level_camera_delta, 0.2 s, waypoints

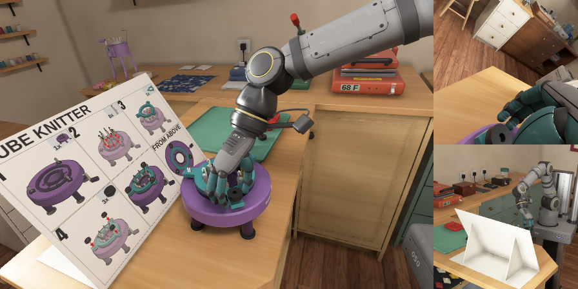R -1 305 326, 1 100 0, -81 1 -59, 36, tips 13 15 105, 18 63 105, 3 64 106. Base. Camera 425, -6 52 85, 99 11 0

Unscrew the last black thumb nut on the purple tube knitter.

R501499500501565501501t500500500i500499500m500500500 B500500500
